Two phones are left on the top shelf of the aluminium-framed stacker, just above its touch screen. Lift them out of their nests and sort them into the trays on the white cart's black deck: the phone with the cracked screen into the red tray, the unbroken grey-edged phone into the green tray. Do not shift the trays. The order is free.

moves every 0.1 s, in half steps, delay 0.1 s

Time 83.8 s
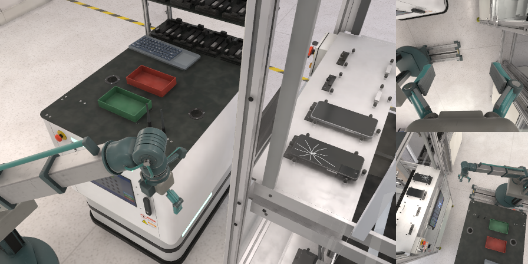C546 R475707387504600506580501440096e450661386

hold
R503494503501492498500
R509486508501478496500
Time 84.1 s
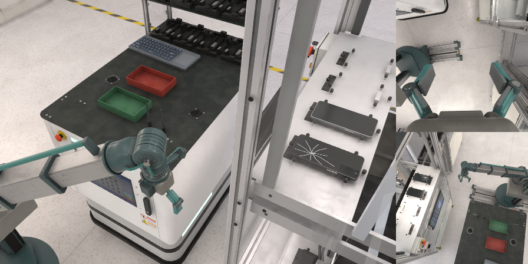C546 R475707387504600506580500441096e450661386

R519470515502452491500
R530454522504424484500
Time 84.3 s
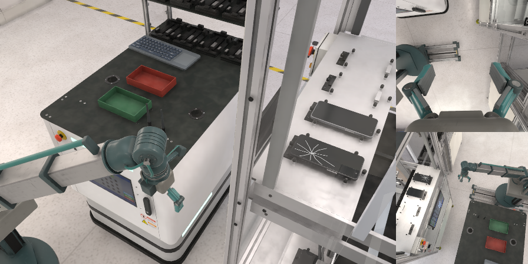C546 R476705388505600507586499450096e451659386

R538440528501400477500
R541434532500386471500
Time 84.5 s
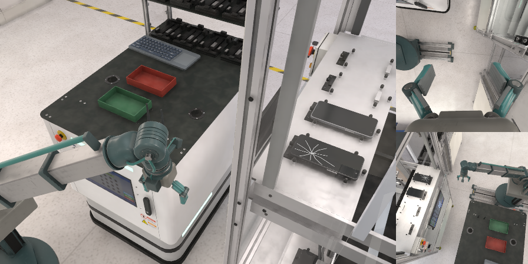C546 R479700390509599510597494475096e452655387

R541432533492380467500
R541432533487378462500
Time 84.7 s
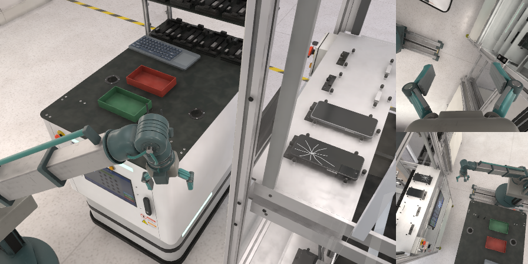C546 R483694393514598513598484509096e453651388

R539436532482378460500
R538438530475380459500
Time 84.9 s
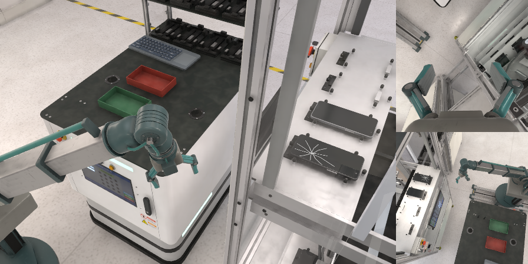C546 R486689396521597515586475544096e453646389

R538438530468382457500
R538438530462384457500
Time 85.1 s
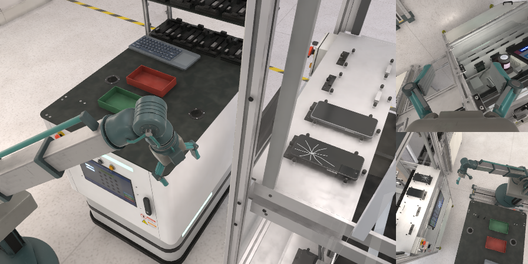C546 R489683398527595515562471573096e452642391

R538440528456386459500
R537440526448388459500
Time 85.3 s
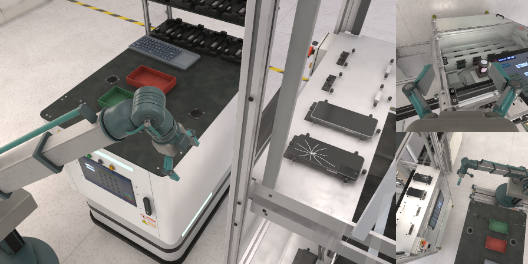C546 R493678401534593514531475592096e452639394

R537442526442390461500
R536442529437392463500
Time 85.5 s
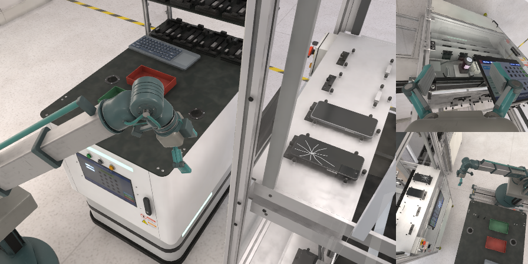C546 R496673403541590511497489599096e452635397

R537440526429396467500
R537440524424398471500
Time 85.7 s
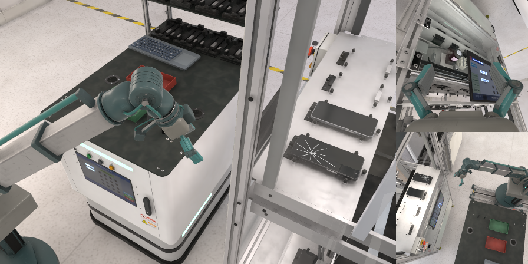C546 R499668405547588507466510594096e451632401

R539442524419402474500
R538444522416404479500
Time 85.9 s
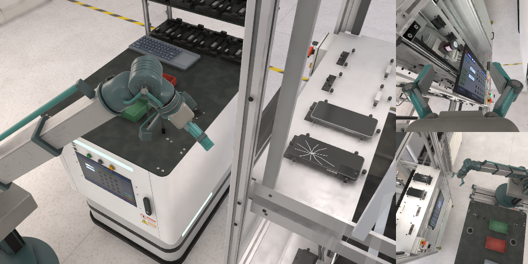C546 R502663407553585502443534575096e452629406

R540444521412408485500
R544442520407410489500
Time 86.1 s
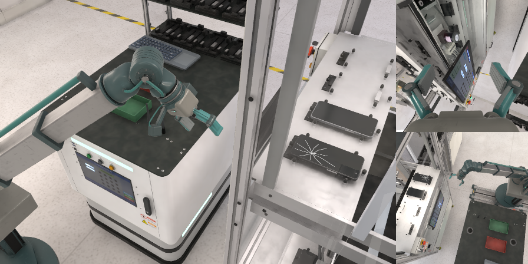C546 R505658409557582496428552546096e452626410

R548442519402414494500
R549444517400416501500
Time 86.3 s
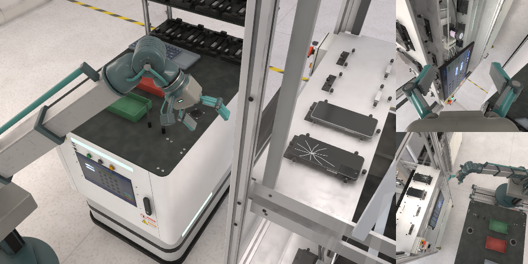C546 R509654411561578489423562510096e454624415

R552446512398420508500
R558450505395424513500
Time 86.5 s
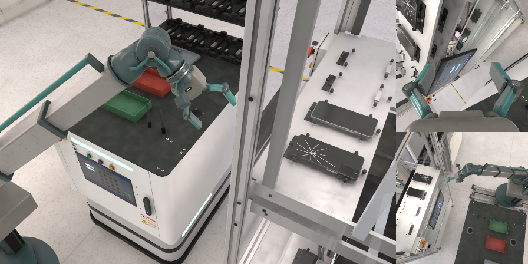C546 R515648412564574479425556464096e457621420

R562458498397430519500
R565468489401436524500
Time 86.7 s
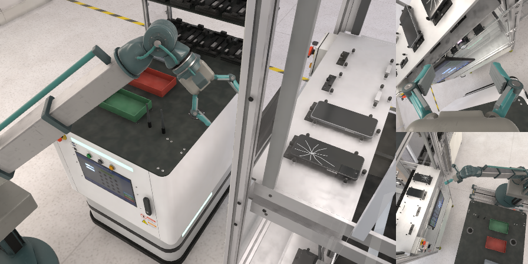C546 R519645412565571473430542442096e461619425

R559478482415448524500
R545490482435460522500
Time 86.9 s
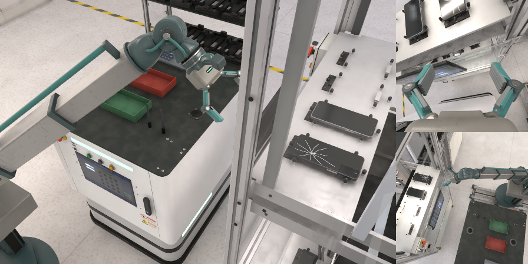C546 R524643411566567465440518422096e467619427

R528496487460476514500
R515500493480488508500
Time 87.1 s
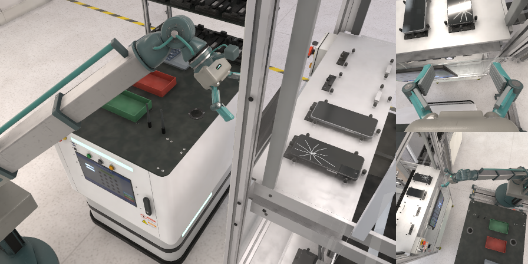C546 R527642409565565461447503416096e469619428

R506500498492496502500
hold
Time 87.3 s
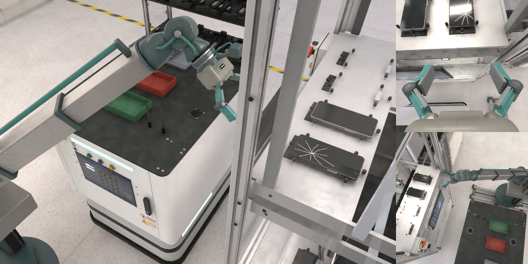C546 R528642409565565460448500414096e470619429

hold
hold
B505500500
